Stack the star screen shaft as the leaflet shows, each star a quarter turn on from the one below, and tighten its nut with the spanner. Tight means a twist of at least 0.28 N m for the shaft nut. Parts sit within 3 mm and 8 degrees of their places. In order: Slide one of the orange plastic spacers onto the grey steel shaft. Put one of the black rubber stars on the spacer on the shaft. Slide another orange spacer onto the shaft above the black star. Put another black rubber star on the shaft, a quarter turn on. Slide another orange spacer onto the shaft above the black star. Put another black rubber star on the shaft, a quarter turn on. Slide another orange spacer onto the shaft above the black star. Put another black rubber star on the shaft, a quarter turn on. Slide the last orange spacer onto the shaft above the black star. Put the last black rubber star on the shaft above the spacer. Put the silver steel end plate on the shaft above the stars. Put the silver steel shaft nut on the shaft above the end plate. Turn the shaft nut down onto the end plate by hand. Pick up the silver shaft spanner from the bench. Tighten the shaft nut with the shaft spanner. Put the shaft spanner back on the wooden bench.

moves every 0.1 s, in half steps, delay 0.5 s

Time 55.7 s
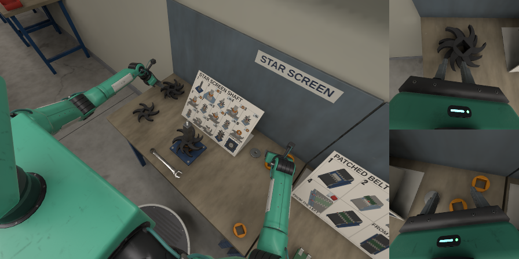C556 R609723360529572563591499459080e552675241 L449721484550581532554500416034e374664387

hold
hold
hold
hold
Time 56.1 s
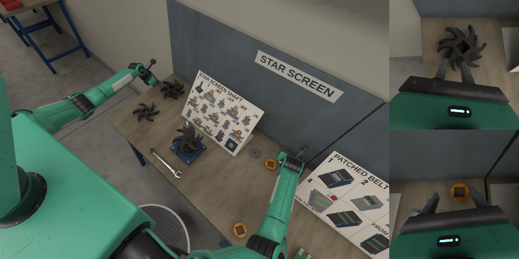C556 R627726359542571556580500439080e552675250 L449721484550581532554500416034e374664386

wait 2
R498496501
hold
R497498499
hold
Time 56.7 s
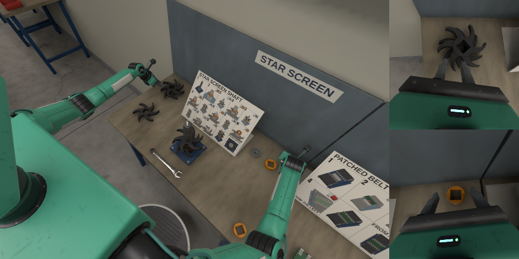C556 R629726359545571554577500436080e552674252 L449721484550581532554500416034e374664386

hold
R506512504502502499500
R511528509
R509540508499502498500
R505540503499502498500
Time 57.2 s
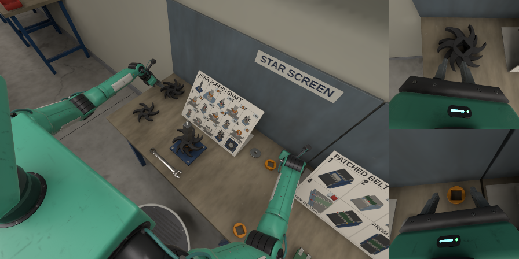C556 R629726359545571554577500436080e552674252 L449721484550581532554500416034e374664386

R502534499
R499526498
R497516499
hold
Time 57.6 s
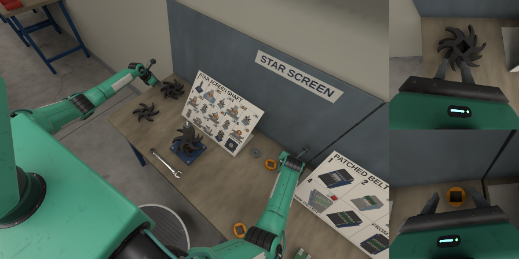C556 R631731360545571554576500435080e552674255 L449721484550581532554500416034e374664386

hold
R499496496500500500460
hold
hold
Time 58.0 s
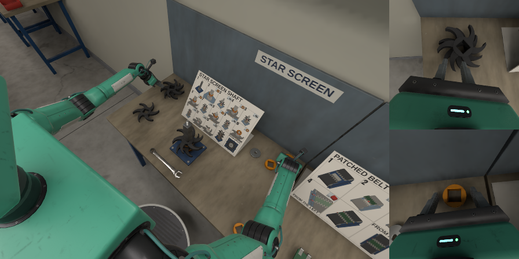C556 R631738361546571554576500435080e550674260 L449721484550581532554500416034e374664386

hold
hold
hold
R497478499
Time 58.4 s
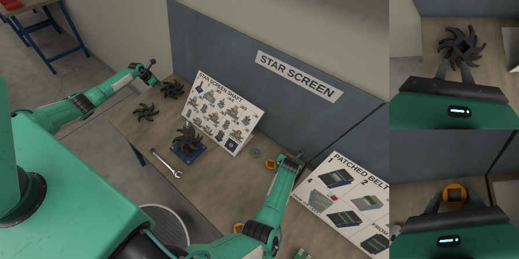C556 R631738361546571554576500435059e550674260 L449721484550581532554500416034e374664386

R492458501500496500500
R473438502500488500500
R449430506500480500500
R428426511501474502500
R413430516501468502500
R406432516501466502500e508498466
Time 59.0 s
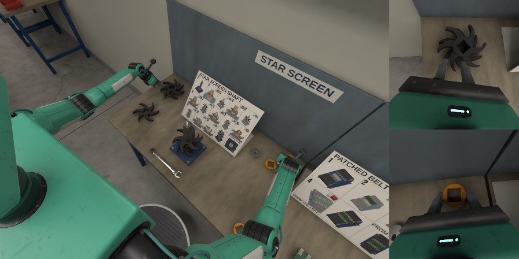C556 R631737361546571554576500435056e550674259 L449721484550581532554500416034e374664386

R406434516500464500500
R408436515500466500500
R406434514501466502500
R408434514501466502500
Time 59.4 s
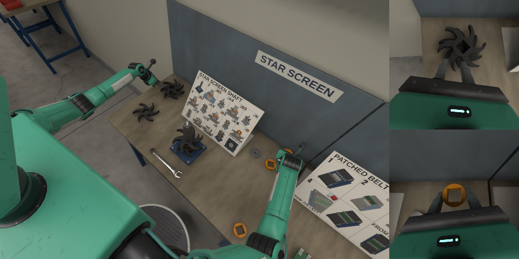C556 R622723362539571559583499445056e553674250 L449721484550581532554500416034e374664386

R406432514501464502500
R406434514501464502500
R403438513501464502500
R401442513500466500500
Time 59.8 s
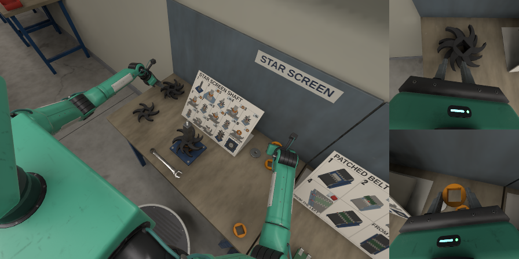C556 R603709366524571566594499467056e555673242 L449721484550581532554500416034e374664386

R401442513500466500500
R397446513501464502500
R399450512501464502500e500498532
R395454513500466500500
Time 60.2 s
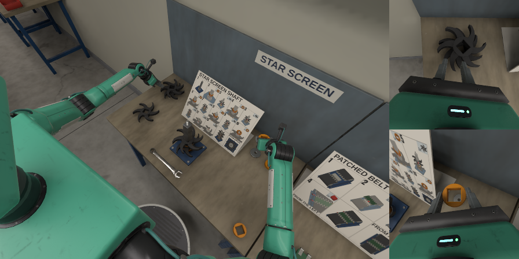C556 R583696368506571570600500491056e558670240 L449721484550581532554500416034e374664386

R395458513500466500500
R392462512501466502500
R390466511501466502500
R390468511500466500500
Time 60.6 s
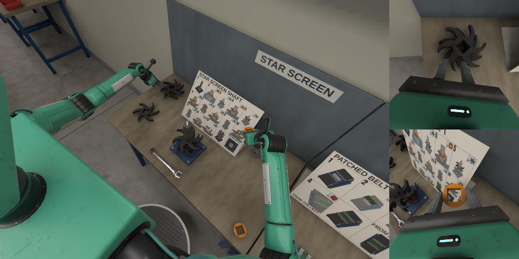C556 R562684371489571570599500516056e560668242 L449721484550581532554500416034e374664386

R394470512500466500500
R394472510501466502500
R392472510501466502500
R396472509500468500500e475500565
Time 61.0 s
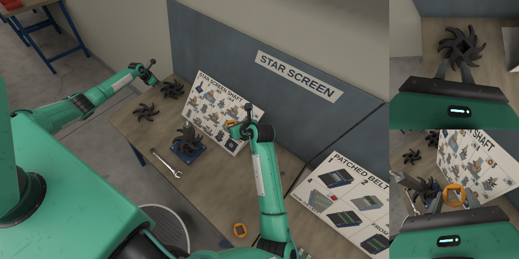C556 R540676374472571565591500540056e559668250 L449721484550581532554500416034e374664387

R402474509500470500500
R426486505500476500500
R450496502500482500500
R474506498
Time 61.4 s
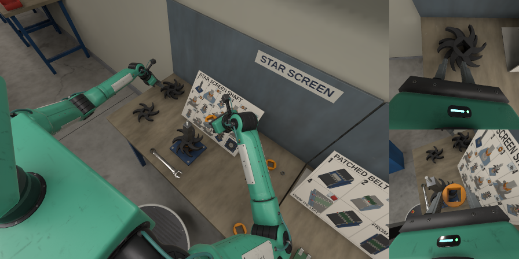C556 R517670376456571556579500562056e557667261 L449721484550581532554500416034e374664386

R493510498
hold
hold
hold
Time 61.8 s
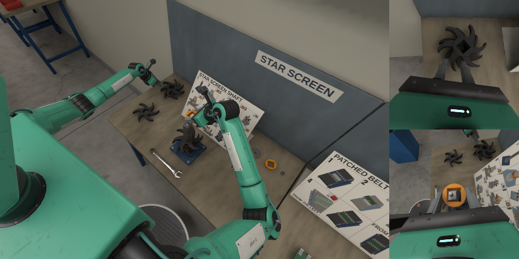C556 R497665379446571545564500577056e552666273 L449721485550581532554500416034e374664386

hold
R501498496
R503498495
hold
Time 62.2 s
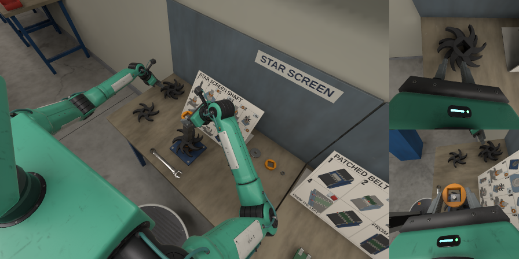C556 R493667379444571543561500580056e551667275 L449721484550581532554500416034e374664386

hold
hold
hold
hold
hold
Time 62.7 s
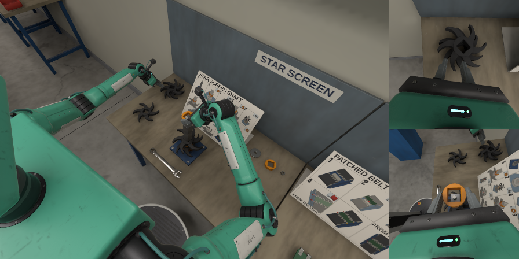C556 R494667379444571543561500580056e551667275 L449721485550581532554500416034e374664386

R496512495502498499500
R492528494
R494542494
R499544496
R501534497
R501524497
R499516496
R499512496
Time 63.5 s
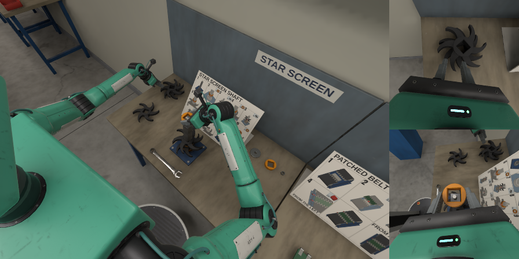C556 R493670378444571543560499580056e550668273 L449721485550581532554500416034e374664386

R499508498
R499508498
hold
R501500496
